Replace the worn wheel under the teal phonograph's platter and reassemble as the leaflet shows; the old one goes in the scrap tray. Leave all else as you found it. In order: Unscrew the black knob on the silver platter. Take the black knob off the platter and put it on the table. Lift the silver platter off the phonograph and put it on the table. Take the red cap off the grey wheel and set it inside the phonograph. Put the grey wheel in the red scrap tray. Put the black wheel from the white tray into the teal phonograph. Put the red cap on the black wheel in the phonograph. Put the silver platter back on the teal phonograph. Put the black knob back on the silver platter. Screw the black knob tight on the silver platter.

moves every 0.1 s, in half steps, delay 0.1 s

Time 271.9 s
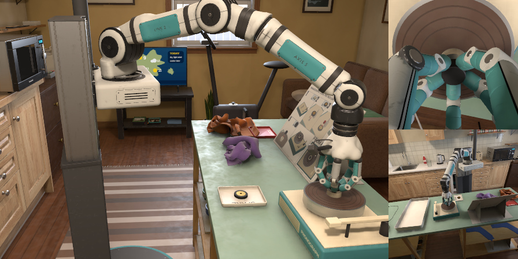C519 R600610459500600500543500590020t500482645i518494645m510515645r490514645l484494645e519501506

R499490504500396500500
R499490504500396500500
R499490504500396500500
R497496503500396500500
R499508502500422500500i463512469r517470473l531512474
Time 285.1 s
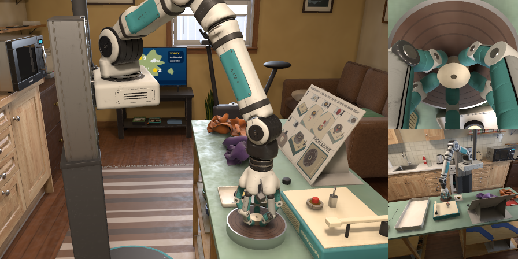C519 R546629449500600500455500589036t500475645i524491645m515521645r483521646l476493645e502484493

R503476503500502500500i505499501r498504501l495498501
R512466507498508499500
R524460510495514495500
R539460512493522490500
R549466513491526484500
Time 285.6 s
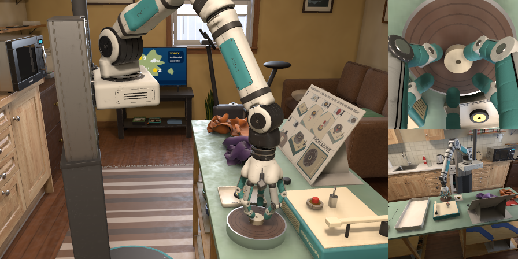C519 R548621449502600498460503592050t500467646i531490646m519527646r480527647l469490646e500478497

R554472514491530484500
R554476514493532483500
R556480516499532488500
R558482515502534493500
R560484514506534498500
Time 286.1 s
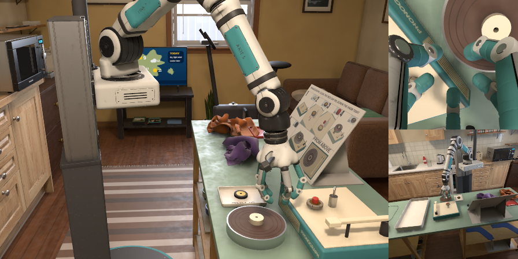C519 R562613452514599490488512599050t500467646i531490646m519527646r480527647l469490646e501474503

R560488514510534506500
R560490514513532511500
R560494514514528513500
R558498513512524513500
R553502512510518512500
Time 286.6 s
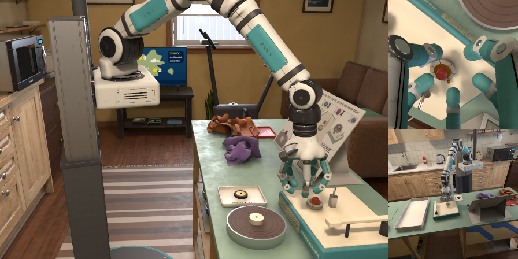C519 R578610455506600496518503598050t500467646i531490646m519527646r480527647l469490646e509482504

R538510510504512507500
R523514508501508504500
R512510505
hold
hold
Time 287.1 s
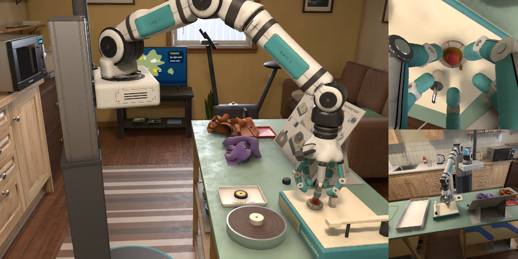C519 R587611457499600500529500596050t500467646i531490646m519527646r480527647l469490646e515492504

R499504504
Rt500501500i499501500m499499500r501499500l501500500
R501514504t500504500i496502500m498496500r503496500l504501500
R501524502
R499530502t500504500i496501500m497496500r503496500l504501500
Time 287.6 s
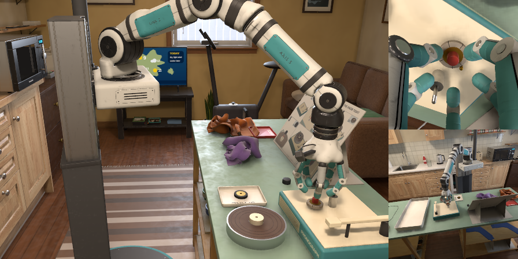C519 R587612457500600500529500596048t500468646i530490646m519526646r481526647l470490646e515492504

R499528502t500504500i496501500m497496500r503496500l504501500
R499524504t500504500i496501500r503496500l504501500
R501518504t500504500i496501500m497496500r503496500l504501500
R502510501t500504500i496501500m497496500r503496500l504501500
R501506502t500504500i496501500m497496500r503496500l504501500
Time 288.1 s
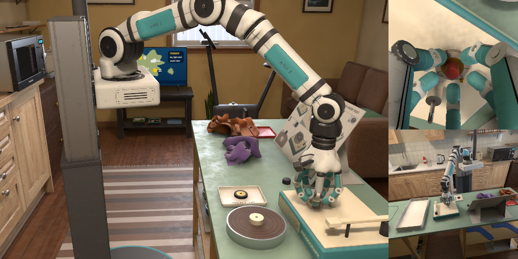C519 R587619457499600500529500596035t500475646i525492646m515520647r485520647l475492646e516496503

Rt500504500i496501500m497496500r503496500l504501500
R499504504500498500500t500504500i496502500m497496500r503496500l504502500
R501502504t500504500i496502500m497496500r503496500l504502500
R501502504500498500500t500504500i498501500m497496500r503496500l504502500
R501502504500496500500t500504501i501500500m497496500r504495500l504501501
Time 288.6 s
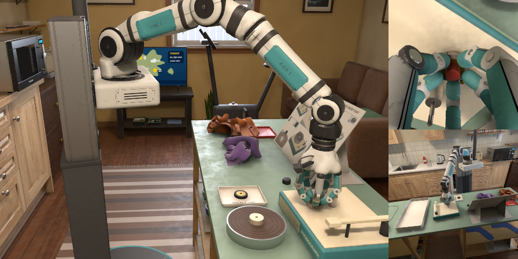C519 R587619457500600500528500596022t500481646i520494647m511515647r489515647l481494646e516496503

Rt500504500i502499500m497496500r504495500l505501500
Rt500505500m497495500r504495499l505501500
Rt500502500m499499500r501499499l506502500
Rt500506497i493502497m494493495r506492495l508503496
Rt500517489i477507486m485479482r516478482l523508483
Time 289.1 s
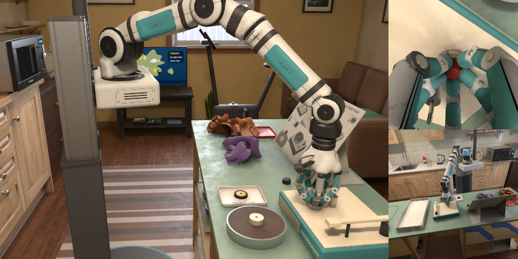C519 R587619457500600500526500596014t500485648i520493647m509511648r491512648l485495648e516496503

Rt500527480i465511473m477469468r523468468l534511469
Rt500529477i468510472m475466462r525466462l537512464
R499500502i469510474r524467463l536511466
R499498502i470510475m476467463
R499494502t500528479
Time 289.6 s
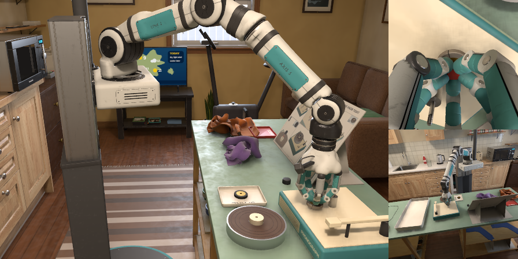C519 R587619457500600501526499596010t500487646i513496643m508510647r493510647l488497646e516496503

R499494504t500525481i473509478m477469466r523468466l534509470
R499494504t500521486i478507485m479473474r519473474l529506478
R501492502t500523483i475508481m477471469r521471470l532506474
Rt500526481i472509477m476469465r523468466l535507470
Rt500522485i477507484m479473473r520473474l530506477
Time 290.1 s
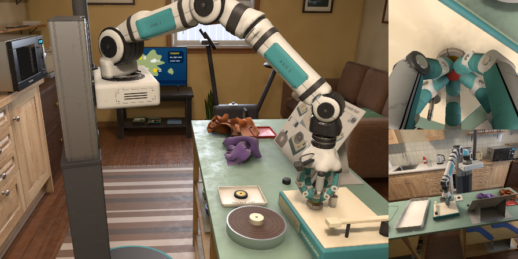C519 R587617457500600501526500596009t500487646i513496643m508510646r493510647l488498645e516495503

Rt500520487i480507486m480476476r519476477l527505480
R501502504
Rt500518489i483506489m482478480r517478481l524504483
R501496504t500514492i487504493m485482485r514482486l520502488
R499492504t500512493i491503495m487486488r512485488l516501490
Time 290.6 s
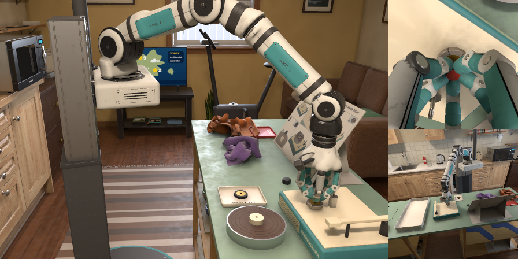C519 R587617457500600500526500596010t500486646i513496643m508510646r493509647l488497646e516495503

R497492511t500510494i494503497m488488490r510488491l513501492
R493494519t500509495i495502498m490490492r509490493l511501494
R487498528t500508495i496502498m491491493r508492494l509501495
R482504538t500508496i497501499m492492494l508502496
R477512550r507493495
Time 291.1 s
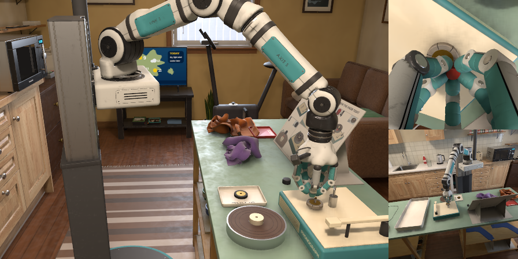C519 R584615461500600500526500597011t500485647i515495644m507511647r492509647l487495646e515491505

R474518555t500508496m493492494r507494495l507502496
R478524548
R483528536i496501498m494491494
R491526521
R497522511
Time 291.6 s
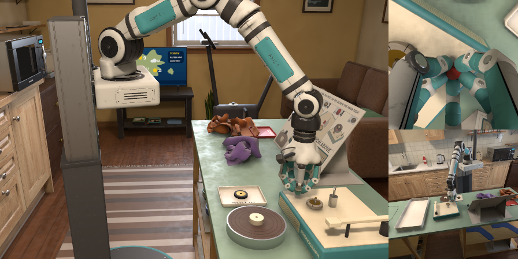C519 R579620472500600500526500596011t500485647i515495645m508511647r493510647l487495646e514486509

R500518506
R501514504
hold
Rt500509495i495501497m493490493
Ri494502497r506493495l508502496
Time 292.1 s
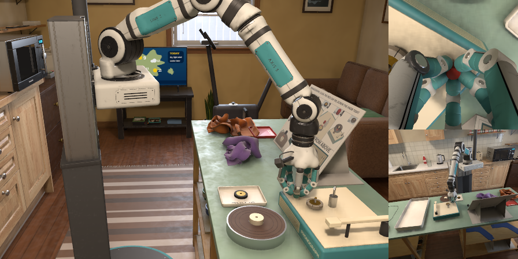C519 R578623473500600500526500596011t500485647i515495645m508511647r493510647l487495646e515488509

hold
Rt500507496i496501498m494492495r505495496l506501497
Rt500502499i499500499m498497498r502498499l502500499
R501504504498502501500t500499500i501500500m500501500r500501500l499500500
hold
R501504504500504500500t500499500i501500500m501501500r499501500l499500500
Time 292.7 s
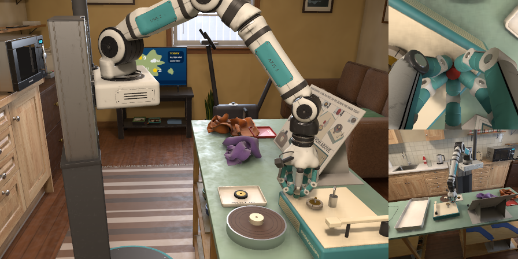C519 R578623473500600500527500596012t500484647i516494644m508511647r493510647l487495646e515488509

R501500502i501500500m501501500r499501500
R501494502t500497500i503499500m502503500r498503500l497499500
R501484504t500493500i507498501m505507500r495507500l493498500
R501476502t500491500i512496502m507509500r493510500l490497501
R505464495t500489500i514496502m507511500r492512500l488496501
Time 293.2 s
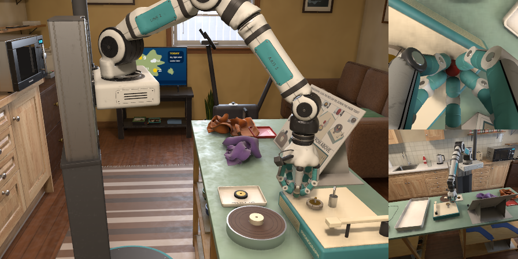C519 R578621473500600500528500596019t500480647i519494645m510514647r490513647l484494646e515486510

R512452484t500489500i514496502m507510500r492511500l488496501
R525450462t500489500i514496501m507510500r492511500l488496500
R534458443t500489500i513496500m507510500r492510500l488496500
R533488441500502500500t500489500i513496500m507510500r492510500l488496500
R526518453t500488500i512496500m507510500r493510500l488496500
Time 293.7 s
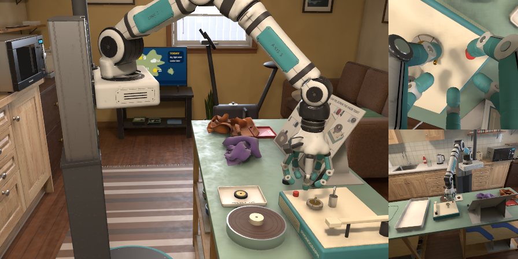C519 R583609464500600500528500596055t500464647i538488647m521528647r479529647l467489647e513484508

R516532475t500491500i509497500m506508500r494508500l490497500
R508528492i505498500
R502516499i501499500r498503500
Ri499500500
Ri498501500
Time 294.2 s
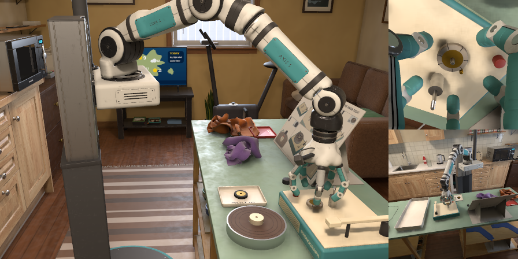C519 R587614457500600500529500596080t500452647i550484647m528539647r471539647l454485647e515493504

Ri497501500
R501504504t500503500i498501500m499498500r501499500l502501500
R501514504t500506500i496501500m497495500r503496500l505502500
R501524504t500509500i493502500m495493500r505493500l509503500
R501530504t500511500i490503500m493491500r507491500l511503500
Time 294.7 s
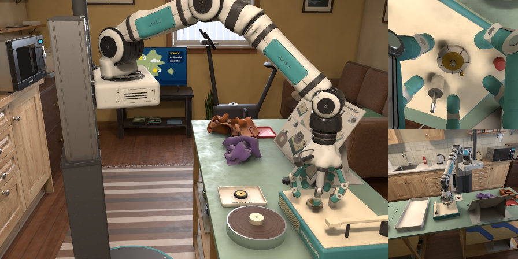C519 R587616457500600500529500596075t500455647i547485647m527537647r473538647l456486647e515493504

R499532502t500511500i489504500m493491500r507490500l511504500
R499526502t500512500i488504500m493490500r507490500l511504500
R501518504t500511500i488504500m493490500r507490500l512504500
R501510504t500506500i488504500m497495500r506491500l506502500
R501506504t500505500i494502500m496495500r504495500l506502500
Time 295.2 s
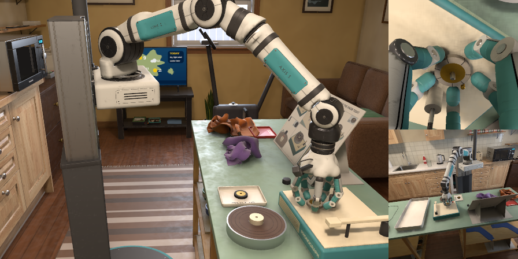C519 R587622457500600500529500596042t500472647i531490647m517524647r482524647l472491647e517498503

Rt500501499i494502499m499499499r500500499l501500499
R501504502500498500500t500505498i496501498m496496498r503495498l506502498
R501504502500496500500t500506497i495502497m496495497r504494497l507502497
Ri496501498
R501502504t500505498
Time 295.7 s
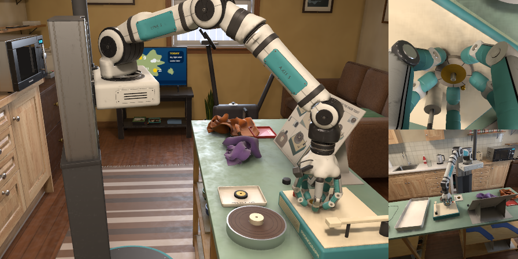C519 R587622457501600500528499596040t500473647i526492647m517523647r483523647l473492647e517498503

R501498504
R501496504
R501494504
R501492504
R501490504
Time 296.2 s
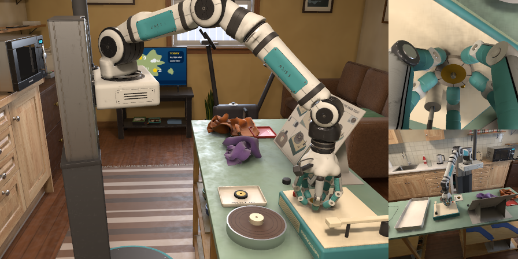C519 R587621457501600500528499596040t500473647i526492647m517523647r483523647l473492647e516497503

R499488504
R499484504
R499480504
R500478508498498501500
R500476516498498499500
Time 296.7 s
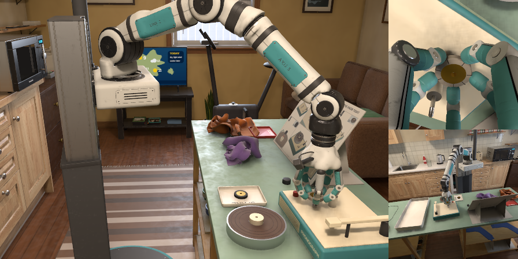C519 R586616457501600500527500596040t500473647i526492647m517523647r483523647l473492647e515494503

R501474525496496495500
R500474537495494491500
R500474552492492486500
R499478565488492478500
R498482575486490473500
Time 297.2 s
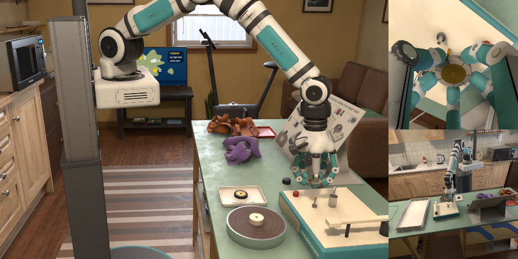C519 R587608466510599495522503597040t500473647i526492647m517523647r483523647l473492647e512483509

R499484585486486473500
R499486594489486474500
R499490602493484483500
R501492608498482494500
R504494611500480500500
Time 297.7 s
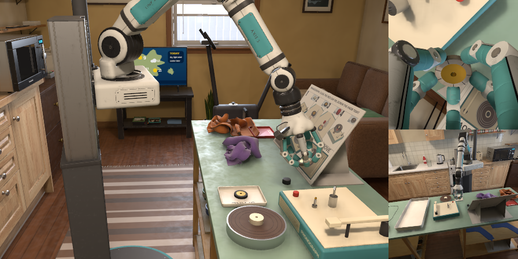C519 R586604490532594489510508599040t500473647i526492647m517523647r483523647l473492647e506467522

R504498611501480502500
R502500612501480502500
R502500612501480502500
R502502612501480502500
R504504611501480502500
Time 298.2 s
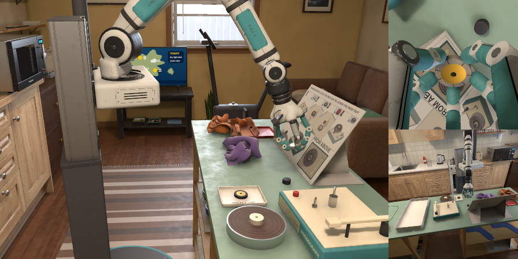C519 R587603519533594496491508599040t500473647i526492647m517523647r483523647l473492647e506464535

R502504612501480502500t500504499i497502499m495495498r503493497l506503498
R502506612500480500500
R502508612500480500500
R502508612501480502500
R502508612502480501500
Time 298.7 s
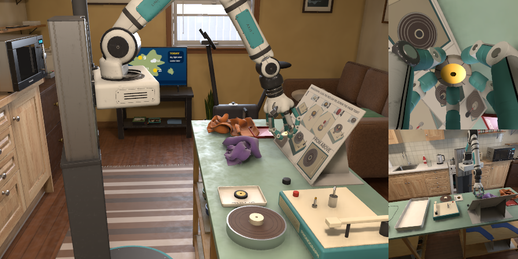C519 R587604548533594502472508596040t500473647i526492647m516523647r483523647l473492647e506464547

R502512612502480499500
R502514612500480500500
R502512612500482500500
R502514612502482499500
R502516612502480499500
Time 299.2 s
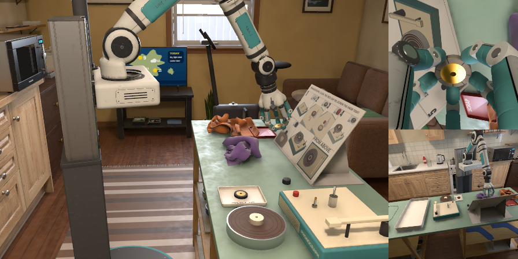C519 R587606576533594509455508589040t500473647i526492647m516523647r483523647l473492647e508467560

R501518610500480500500
R501520610499482498500t500505498i497500499m496496498l507503497
R501522610501484498500
R501522610502484499500
R501526608499482502500
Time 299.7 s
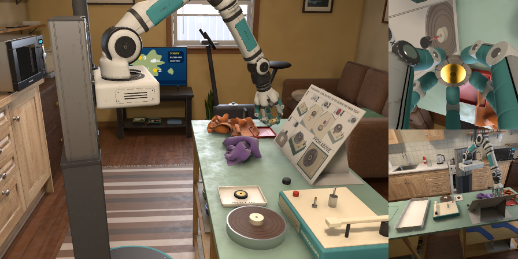C519 R587611605532594514441508580040t500473647i526491647m516523647r483523647l473492647e509474573

R502528605496484507500
R503530601490486517500
R505530592487488527500
R506534581485488529500
R506536575483490528500
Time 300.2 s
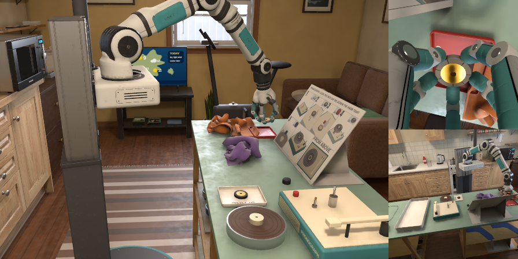C519 R587617631516598510429504571040t500473647i526491647m516523647r483523647l473492647e512489587

R506540565485492521500
R506542552490494515500
R508538535494496508500
R507530519499498502500
R507518510
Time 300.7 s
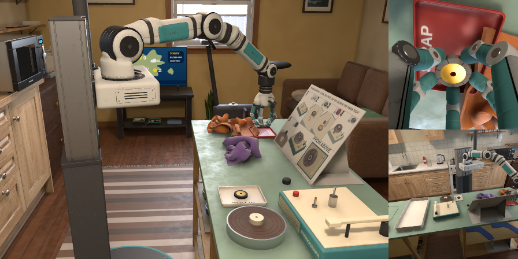C519 R587627643500600500425500566040t500473647i526491647m516523647r483523647l473492647e516515596

hold
R505504505
hold
R505506505
R505516505
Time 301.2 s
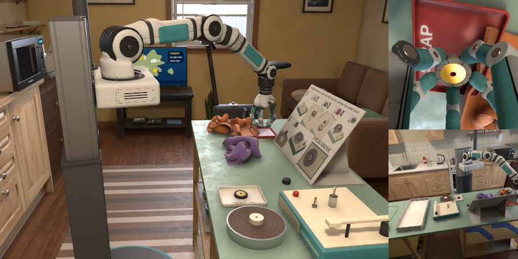C519 R587628643501600500425500566040t500473647i526491647m516523647r483523647l473492647e516517596

R505526505
R505532505
R505534505
R505528505
R505520505
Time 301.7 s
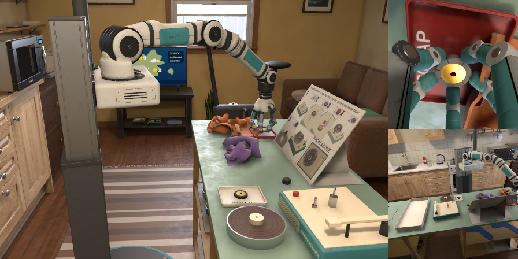C519 R587634643500600500425500566040t500473647i526491647m516523647r483523647l473492647e516521596

R504514505
Ri497501499m496495498r504495498l507501497
hold
hold
Rt500503499i499501500m498498499r502497499l504501499
R505508505498502501500t500501500i499500500m499500500r499500500l500501500
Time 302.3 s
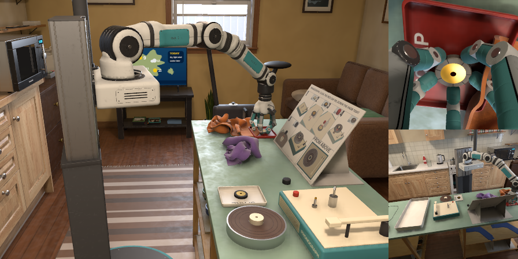C519 R587636643501600500425500566040t500473647i526491647m516522647r483523647l473491647e516523596

Rt500499500i501500500m500501500l499500500
R505506505501502502500t500499500m500501500r499501500l499500500
R505502505t500499500i501499500m501501500l499500500
R505498505t500498500i502499500m501501500r499501500l499500500
R504488505t500494500i505498500m503504500r497504500l495498500
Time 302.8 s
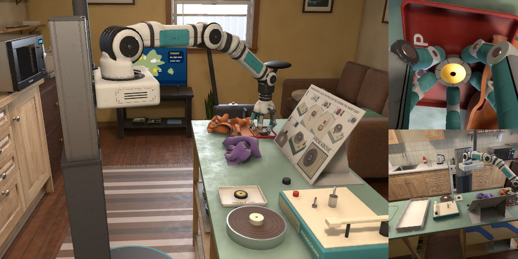C519 R587635643500600500426500567043t500471648i528491647m517524647r482524647l471491647e516524596

R504480505t500493499i507498499m504505499r496505499l494498499
R501466498501500496500i505499499r497504499l495498499
R499458488504502493500
R495452474509504487500i501500500l499499500
R489458461512504482500
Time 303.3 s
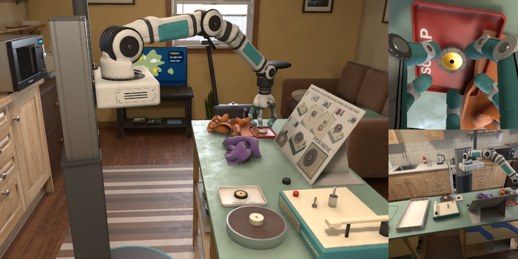C519 R586626641504600503427501568055t500464647i534489646m521529646r479529646l466489647e516512595

R484460450514504477500
R479466439516506475500
R473470426514508477500
R470474415512510482500
R469478411507510488500
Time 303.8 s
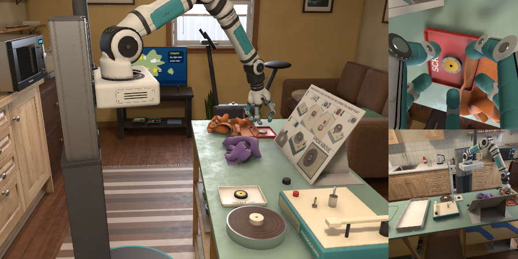C519 R581615625526595516431506572056t500464647i534489646m521529646r479529646l466489647e510483586

R470482409501510496500
R470486409497512503500
R469490411497514505500
R469492411497514505500
R469492411497514503500
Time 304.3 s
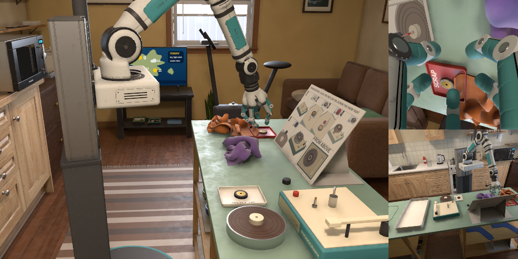C519 R573609598530594515440506580056t500464647i534489646m521529646r479529646l466489647e505468572

R471494410495516505500
R470498409496516507500
R472500408496518507500
R472502408494520508500
R472502408494520508500
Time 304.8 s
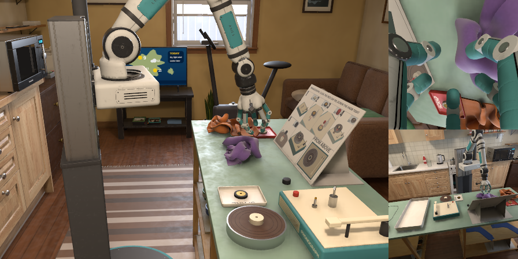C519 R565608571527596509453505588056t500464647i534489646m521529646r479529646l466489647e501461560

R470506409496520507500
R472508408498522507500
R472510408496522507500
R472510408496522507500
R472512408498524507500
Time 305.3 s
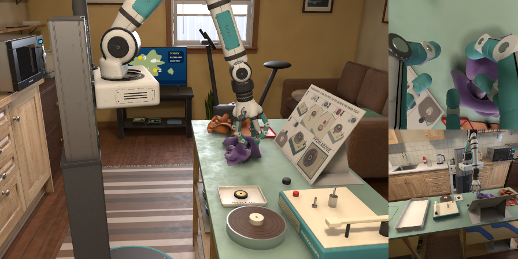C519 R556610544522598502470504595056t500464647i534489646m521529646r479529646l466489647e500458547

R472516408498526507500
R472520408496526507500
R474524406497526511500
R474528406500526515500
R475534409501526518500
